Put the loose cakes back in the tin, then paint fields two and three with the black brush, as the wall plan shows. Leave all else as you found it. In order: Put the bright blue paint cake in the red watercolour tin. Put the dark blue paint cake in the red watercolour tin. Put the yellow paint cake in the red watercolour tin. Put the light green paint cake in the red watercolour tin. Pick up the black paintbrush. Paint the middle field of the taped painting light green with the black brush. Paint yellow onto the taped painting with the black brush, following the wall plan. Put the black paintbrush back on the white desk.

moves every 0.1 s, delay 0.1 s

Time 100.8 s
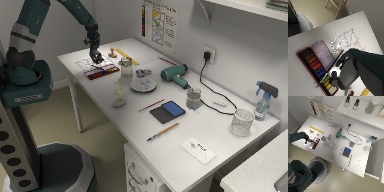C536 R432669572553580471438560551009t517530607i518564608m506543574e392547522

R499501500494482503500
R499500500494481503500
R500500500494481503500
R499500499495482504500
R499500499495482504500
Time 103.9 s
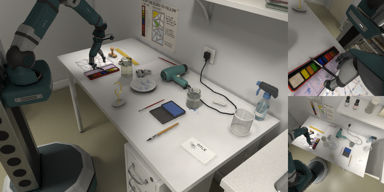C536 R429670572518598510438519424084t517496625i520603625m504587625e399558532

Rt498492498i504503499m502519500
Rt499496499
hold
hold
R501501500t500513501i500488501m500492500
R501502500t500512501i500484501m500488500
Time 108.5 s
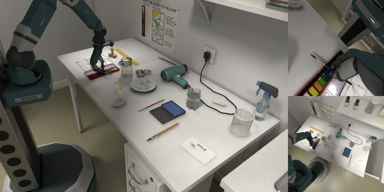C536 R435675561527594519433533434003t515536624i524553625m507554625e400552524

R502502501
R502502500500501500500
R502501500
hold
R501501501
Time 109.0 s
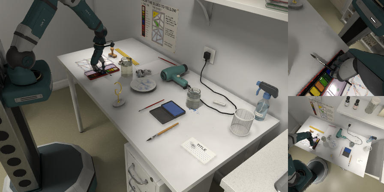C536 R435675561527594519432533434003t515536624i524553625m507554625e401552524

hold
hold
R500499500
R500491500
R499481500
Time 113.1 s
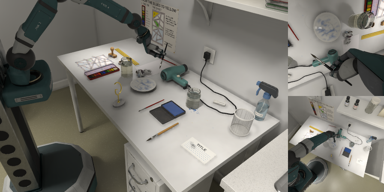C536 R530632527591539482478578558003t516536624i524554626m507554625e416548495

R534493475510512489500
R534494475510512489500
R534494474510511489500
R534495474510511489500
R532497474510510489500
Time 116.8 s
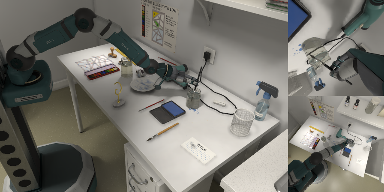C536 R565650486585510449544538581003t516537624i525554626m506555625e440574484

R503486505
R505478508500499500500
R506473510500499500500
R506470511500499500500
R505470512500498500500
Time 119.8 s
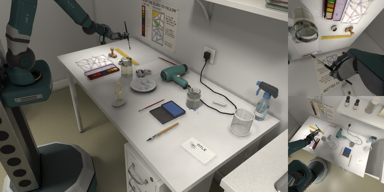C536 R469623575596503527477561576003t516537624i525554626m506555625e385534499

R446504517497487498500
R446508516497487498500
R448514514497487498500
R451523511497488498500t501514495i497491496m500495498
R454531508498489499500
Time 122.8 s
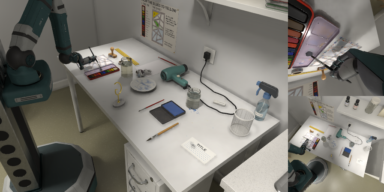C536 R419666587577501563454569556003t515537624i524554625m507556626e388555534

R497495501
R499491501
R502488499
R507489497500502500500
R516493491500505500500
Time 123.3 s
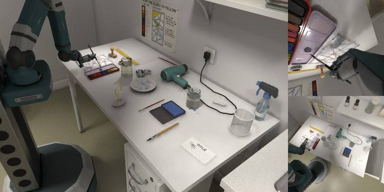C536 R419662587578501563454569556003t515537624i524554625m507556625e387551531

R525498486500507500500
R530500484500508500500
R531501485500508500500
R523503488500506500500
R514506492500504500500
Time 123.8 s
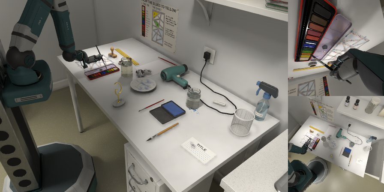C536 R433662580585501553461569561003t515537624i524554625m507556625e393551527

R505507497
R501507501500500500500
R497504503500499500500
R495501505
R495499505500498500500
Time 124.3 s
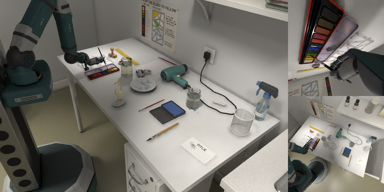C536 R433665580585501553461569561003t515537624i524554625m507556625e394553530

R495499505t504514495m499492497
R495500505500498500500
R495499505
R496496504
R497493502500499500500
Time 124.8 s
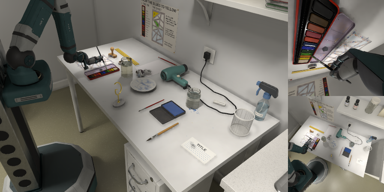C536 R431664583584501555460569560003t516537624i524554625m507555626e393552530

R498494500
hold
hold
hold
R499498500
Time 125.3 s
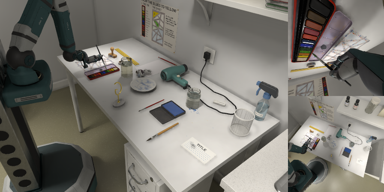C536 R430662583583501555459569560003t516537624i524555625m506555626e392551529

R495497501500499500500
R482497502500496500500t501514495
R472499503500494500500
R477505502500495500500
R489511501
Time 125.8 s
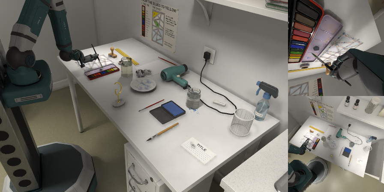C536 R422662584579501561456569557003t516537624i524554625m506555626e388551530

R496513501500499500500
R496510503500499500500
R496504503
R497501503500499500500
R497500503
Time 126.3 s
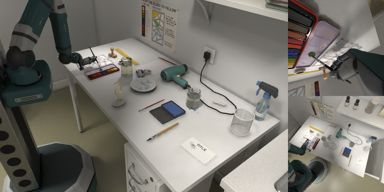C536 R420666585578501562454569556003t515537624i524554625m507555626e388554534

R497501503500499500500
R497501503
R497500503500499500500
R496500503
R497499503501499500500
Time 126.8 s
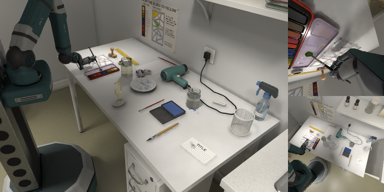C536 R418666587577501563454569555003t515537624i524554625m507555626e388554534

R498496502
R500493501
R506495496500502500500
R513500492500504500500
R510504494
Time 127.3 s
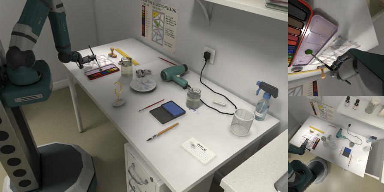C536 R421665586579501562455569557003t515537624i524554625m507555626e388553533

R503506499
R498505502500499500500
R497502503i498493498m499492495
R498500503
R498500503500499500500
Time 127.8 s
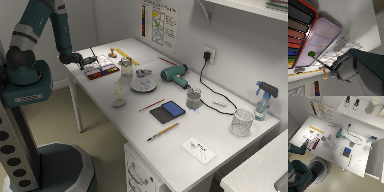C536 R421666586578501562455569557003t515537624i524554626m506555625e389555534

R497500503
R496500503500499500500
R497500503500499500500
R498499503
R498495502
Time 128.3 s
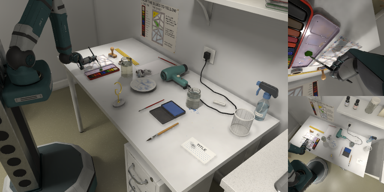C536 R419666588577501563454569556003t515537624i524554626m506555625e388555535

R498491502500499500500
R497488504
R494487509500498500500
R488490522500496500500
R482496534500494500500
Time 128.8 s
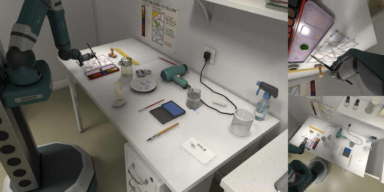C536 R416661593575501566452569554003t515537624i524554626m506555625e384550531

R481500540500493500500
R482501539500494500500
R485502528500495500500
R490504516
R495503507
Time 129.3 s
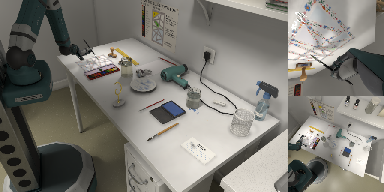C536 R409662609569501573447569549003t515537624i524554626m506555625e380553536

hold
hold
R499500500500500500500
hold
hold
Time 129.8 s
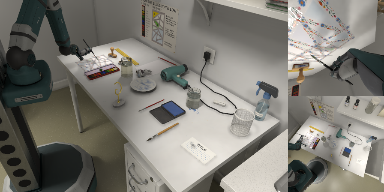C536 R408662610568501573447569549003t515537624i524554626m506555625e380554536

Rm500493497
hold
hold
R499504497
R498508494
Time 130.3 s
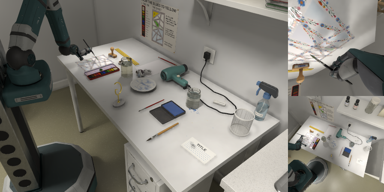C536 R408663609568501573447569549003t515537624i524554626m507555625e380554536

R498509496
R497507501500499500500
R497505504
R498502504
R498499507500499500500
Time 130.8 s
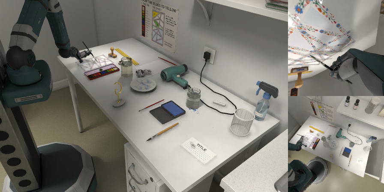C536 R407666610568501574446569549003t515537624i524554626m507555625e380557539

R496499510
R495500512500498500500
R495500512
R495499512500499500500
R495499511500499500500
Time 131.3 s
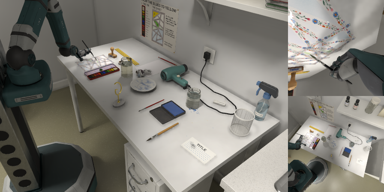C536 R404666615566501575445569547003t515537624i524554626m507555625e379558540

R494500511500498500500
R494501512
R495500512500498500500
R495499512
R497496508
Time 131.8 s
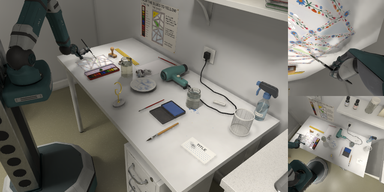C536 R402666622564501577444569546003t515537624i524554626m507555625e377559542

R500492501
R504493486500501500500
R508497472500503500500
R510500465500504500500
R510502467500504500500
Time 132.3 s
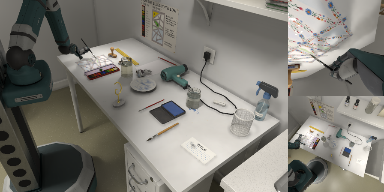C536 R404664613566501575445569547003t515537624i524554626m507555625e378555538

R506505480
R502506494
R500505502500500500500
R498502504
R497500507500499500500
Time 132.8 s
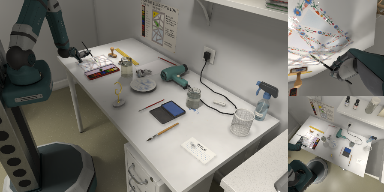C536 R405666609567501574446569548003t515537624i524554626m507555625e379556539

R496500510
R495500511500498500500
R495499511
R495499510
R495500510500499500500
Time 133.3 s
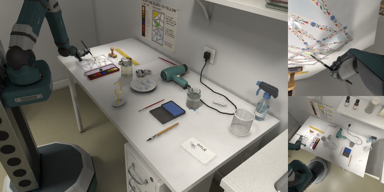C536 R403666614565501576445569547003t515537624i524554626m507555625e378557540

R495500511500498500500
R495500512
R496500512500499500500
R496500510500499500500
R498496507
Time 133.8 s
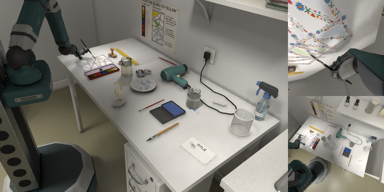C536 R401666620564501577444569546003t515537624i524554626m507555625e377558541

R500492501
R503493486500501500500
R506497471500502500500
R509499466500503500500
R510501468500504500500
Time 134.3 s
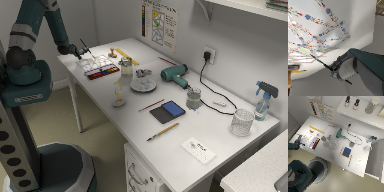C536 R403663611565501576445569547003t516537624i524554626m507555625e378555537

R507501480
hold
hold
hold
hold
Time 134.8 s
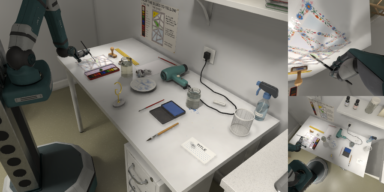C536 R405664606567501574446569548003t516537624i524554626m507555625e379554537

R499504501
R498507503
R498505504500499500500
R498502505
R496500508500499500500
